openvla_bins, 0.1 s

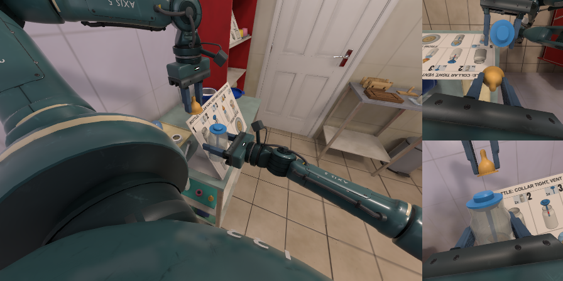R 5 -1 462, -85 -27 45, 52 -58 63, 64. L -53 -107 427, 1 74 67, -61 54 -58, 38. Base. Head 50 42. Camera 538, 0 -74 -67

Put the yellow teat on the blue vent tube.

128 128 128 128 128 128 125 143 136 119 128 131 131 83 128 128 128 128 128
